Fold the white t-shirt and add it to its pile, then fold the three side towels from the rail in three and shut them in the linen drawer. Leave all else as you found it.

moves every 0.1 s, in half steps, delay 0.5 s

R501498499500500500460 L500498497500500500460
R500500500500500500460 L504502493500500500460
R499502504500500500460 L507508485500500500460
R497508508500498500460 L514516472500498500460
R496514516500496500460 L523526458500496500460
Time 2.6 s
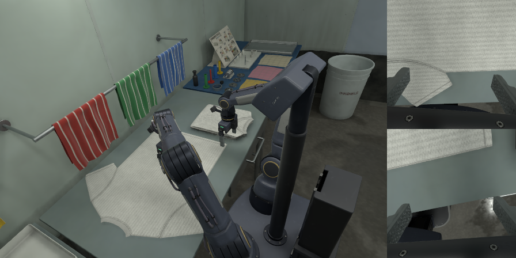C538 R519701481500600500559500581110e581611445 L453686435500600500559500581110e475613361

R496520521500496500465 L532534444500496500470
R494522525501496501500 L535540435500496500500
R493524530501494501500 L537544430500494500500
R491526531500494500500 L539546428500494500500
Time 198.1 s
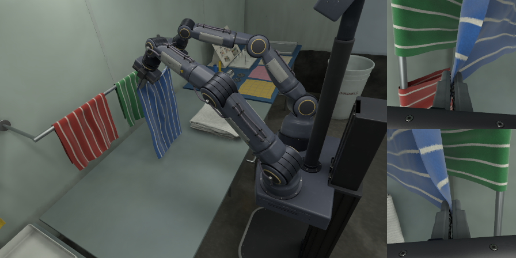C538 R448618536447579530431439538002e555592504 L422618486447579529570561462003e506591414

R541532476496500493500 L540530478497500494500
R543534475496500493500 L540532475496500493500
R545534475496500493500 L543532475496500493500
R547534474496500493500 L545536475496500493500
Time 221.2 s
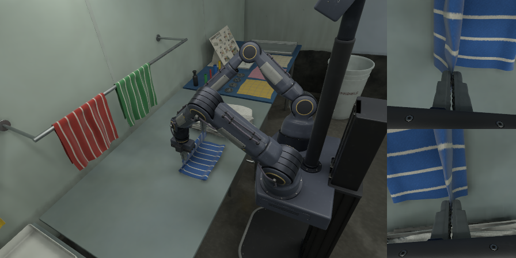C538 R488711514495600502413495548003e549601513 L462712462495600503587506452003e494601412

R528540486 L530540485
R524540488 L526540489501500501500
R520538492501500501500 L518538490
R516536493 L513536493501500501500
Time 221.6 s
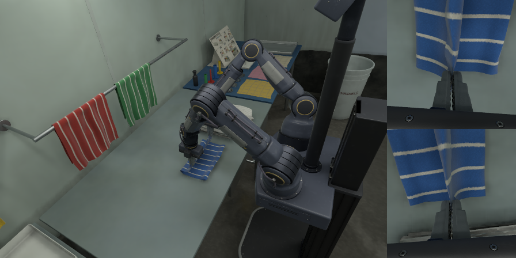C538 R497717510494600503413493548003e551598511 L471718458493600504587508452003e497598412

R511530494 L510530496
R510526496 L507524496500500503500
R507518499501500501500 L504516499
R504512499 L504510499
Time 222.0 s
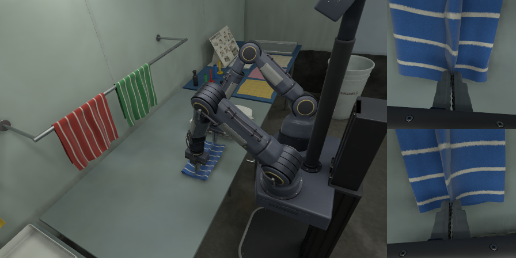C538 R502725507492600504413491548003e548599509 L476727455492600504587509452003e497600416

hold
R501500499
hold
hold
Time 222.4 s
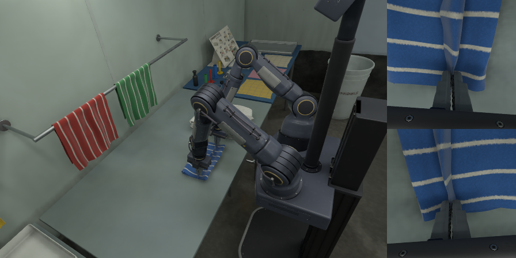C538 R504732506492600504413491548003e544603507 L478733454491599504587510452003e497603421

hold
hold
L500500500
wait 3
R501500499500500500514 L501498499500500500514
hold
hold
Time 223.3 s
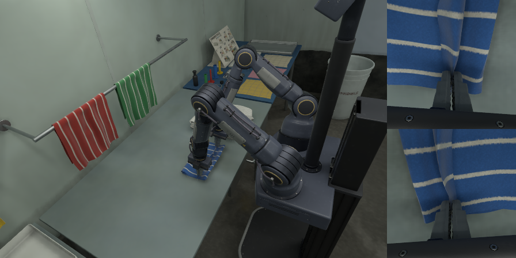C538 R505733506491600505413490548003e543603506 L478734454491599504587510452003e497604423

hold
hold
hold
hold
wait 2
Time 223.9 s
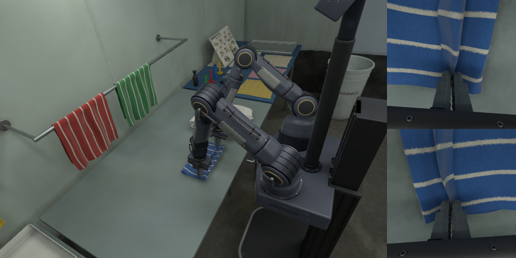C538 R505733506491600505413490548003e543603506 L478734454491599504587510452003e497604422

hold
R500498500
R499498501
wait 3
R503498497499500499500 L503498500501500499500
R504498496497500497500 L504496499499500496500
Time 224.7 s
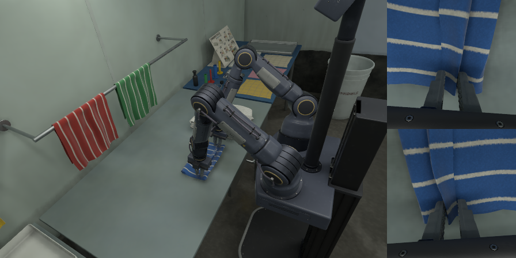C538 R505733506491600505413490548017e543603506 L478734454491599504587510452017e497604422

R509496494497500494500 L507492496496500493500
R513496493494500491500 L511490494496500490500
R517496489493500487500 L517490492494500489500
R521496487492500486500 L523492489493500487500
R526494486493500487500 L526494486492500486500
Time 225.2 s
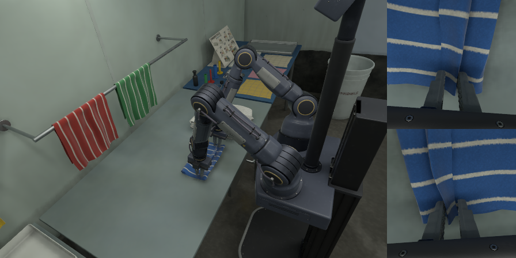C538 R504733506492600504413491548017e543604507 L478734454491599505587510452017e497604422

R528494486493500487500 L528494483493500487500
R530494485494500489500 L530494485494500489500
R527494485494500491500 L530494485496500490500
R523486486496500493500 L526486486496500493500
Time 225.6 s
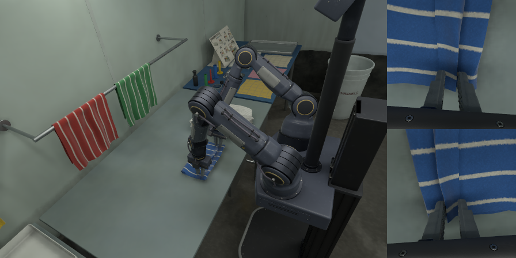C538 R506732505498600501413498548017e544604510 L480732453498600501588503452017e494604418

R520474489 L521476487497500494500
R516460493497500497500 L514462492
R511452494 L509452494
R509452497499500499500 L507450499499500499500
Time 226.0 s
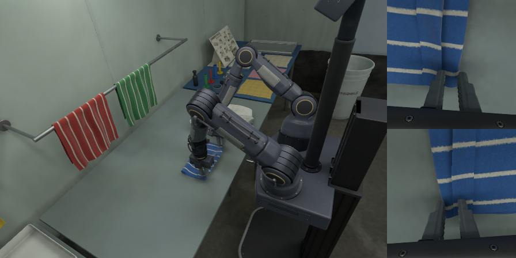C538 R512731502507600496413508548017e546605513 L485731450506600496587493452017e493604415

R507456499500500497500 L507454499
R503468500 L506466497
R501480499 L503480497
R501490499 L501492499499500499500
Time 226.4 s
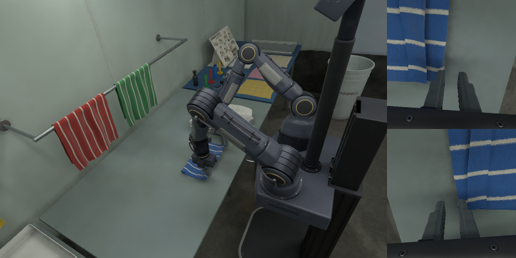C538 R515728500510599494413512548017e549601513 L489728448511599495587488452017e494601412

hold
L501498499
R503498500
R501500499500500500540 L500500500500500500540
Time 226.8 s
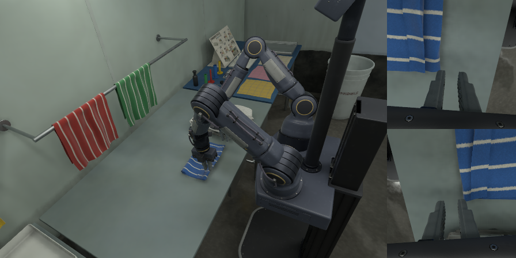C538 R517718500512599493413513548017e555596513 L490718448511599494587487452017e498596407

R492508494501500501540 L498508510503500503540
R480518488503500506540 L496516521503500506540
R468528481504498510540 L490528535504500510540
R459534476507500513540 L485536548506500511540
R455536474507500513535 L485540551507500513535
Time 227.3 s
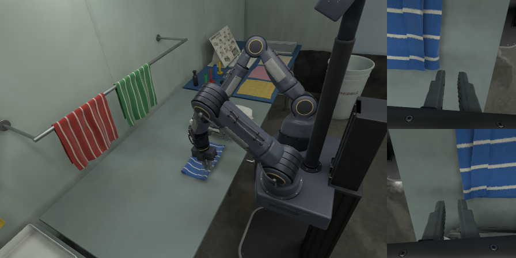C538 R517717500512599493413514548017e555595513 L490716448512599494587486452017e498596407

R459536476507500513500 L487538544507500513500
R475532483 L495534530506500509500
R489528489503500506500 L500530514
R499528496 L504528504501500501500
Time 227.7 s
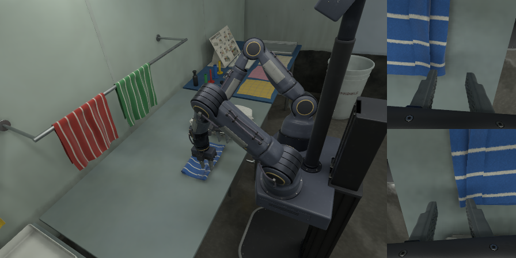C538 R514719498510599494413511548038e552598511 L489719450510599495587489452038e497598411

R501528496 L503526500
R504524499 L506522497
R506518497 L507516496
R510510496 L511508494
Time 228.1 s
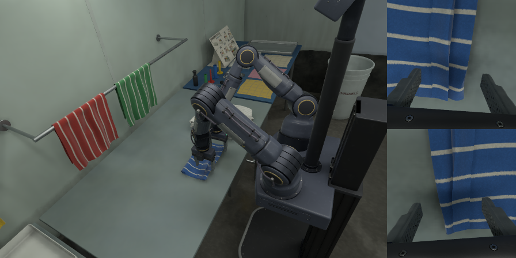C538 R504728493501600499412501548080e544602505 L486728461501600499588499452080e497603421

R510502493 L510502493
R513498493 L510498493
R513498493 L511498492
R511496494 L511496494
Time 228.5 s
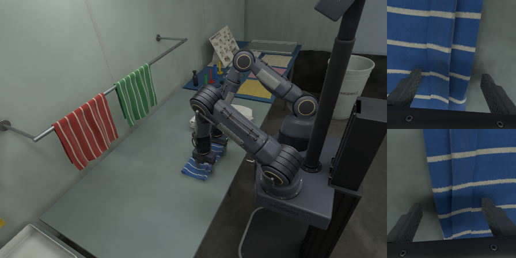C538 R504734492500600500412500548080e540606503 L486734461500600500588500452080e496606424

R510494496 L511494494
R509492497 L510492496
R509490497 L507490496
R507488496 L506488497
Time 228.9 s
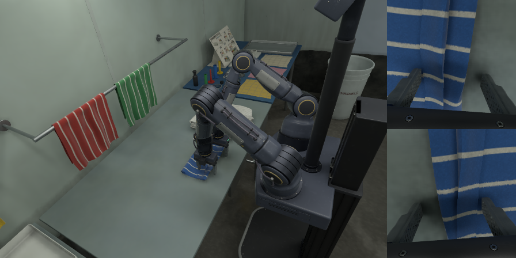C538 R506735491500600500412500548080e539606502 L488735460500600500588500452080e496606425

R509488494 L509486497
R509488494 L510486496
R510488496 L511488494
R513488493 L514488492
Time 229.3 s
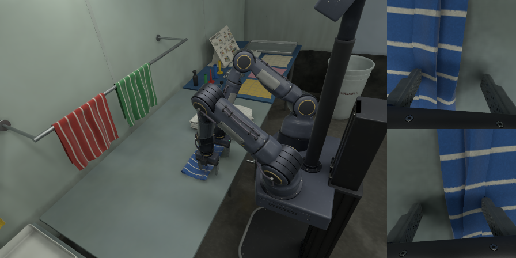C538 R508734490500600500412500548080e540605501 L490734459500600500588500452080e497605425

R517492492 L516490490
R518494490 L520492489
R518494490 L521496490
R523496489 L524498488
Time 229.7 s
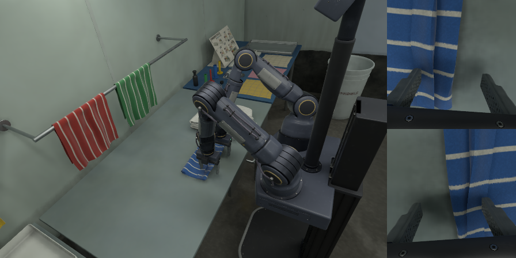C538 R509732490500600500412500548080e542603501 L491732458500600500588500452080e498603424

R524498488 L524498488
R526496486 L526496486
R521488487 L521490487
R516470490 L516470490
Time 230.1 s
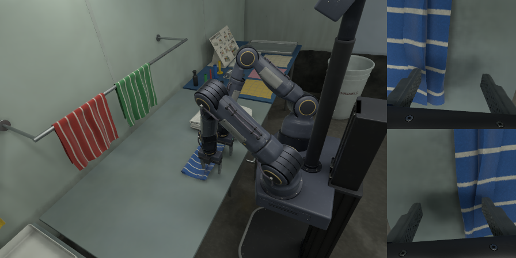C538 R512730488500600500412500548080e543601500 L494730457500600500588500452080e500600423

R510454493 L510454493
R506454494 L506452497
R506464497 L504464499
R504480499 L504480501
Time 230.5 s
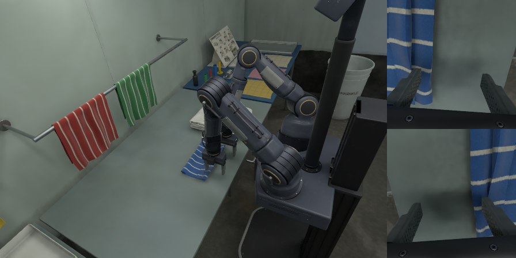C538 R516730486500600500412500548080e544599497 L499729454500600500588500452080e503598424

L503492500
hold
hold
R497502503 L496502501
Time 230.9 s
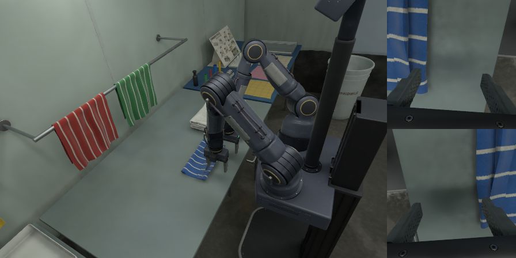C538 R518722484499600500412500548080e550593497 L501722453500600500588500452080e506593418

R490506507 L490508504501500501500
R480514514 L480514511
R470518518501500501500 L472520517501500504500
R462524521503500503500 L462524521
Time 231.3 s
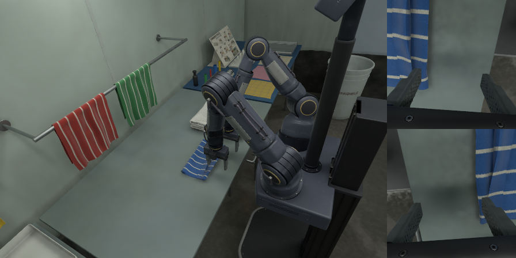C538 R519720484500600500412500548080e552591498 L501719453500600500588500452080e507592417

R459526521503500503500 L456526524501500504500
R462528521503500503500 L459526521
R464528521 L463526519503500503500
R476526515 L476526515
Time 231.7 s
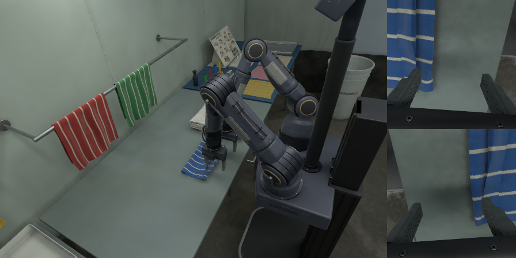C538 R516722486500600500412500548080e550593499 L498721455500600500588500452080e505593418

R484522510 L484526510
R493520504 L493522504
R499518501501500501500 L499518501
R501514501 L501514499
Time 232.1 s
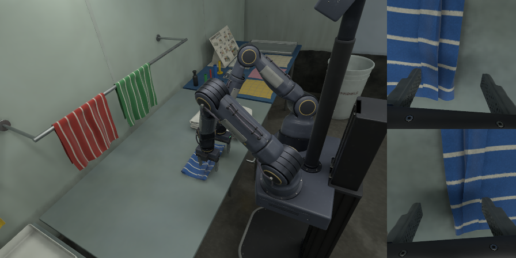C538 R507728491498600502412498548080e545599500 L489727459498600501588502452080e501599422

L501508499
R501502501
L503500500
hold
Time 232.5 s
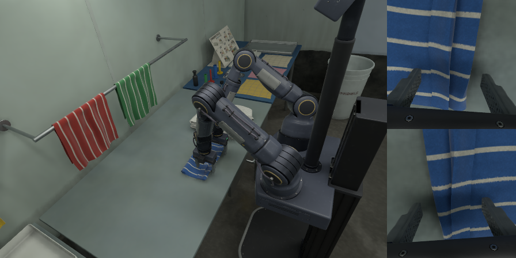C538 R504733492498600502412498548080e541604501 L486732461497600502588503452080e498604424

hold
hold
L501500499
R501500499
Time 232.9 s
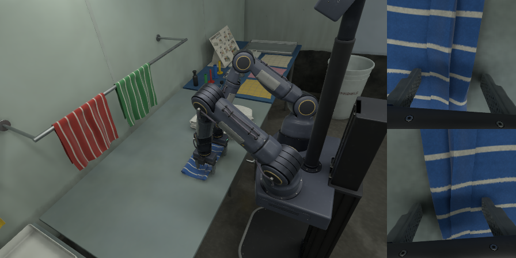C538 R504734493498600502412497548080e540605501 L486734461497600502588504452080e497605426

hold
L501500499
R501500499
L501502499
hold
R503500500
R503502500
L503500500
hold
R501500499
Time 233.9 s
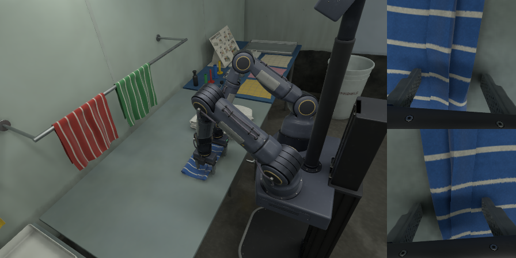C538 R504735493498600502412497548080e539606501 L486735461497600502588503452080e497606426

L500500500
R501500499
hold
hold
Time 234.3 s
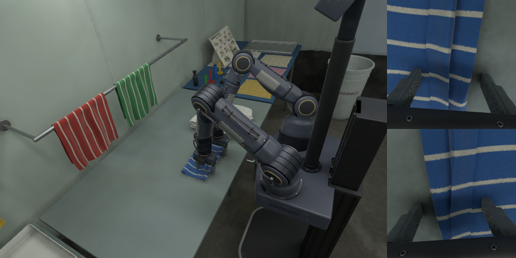C538 R504735493498600502412497548080e539606501 L486735461497600502588504452080e497606426

R503500500497500500500 L503500500
R503502500496500499500 L504502499497500497500
R503502500496500496500 L504502499496500496500
R501502499
L501500499
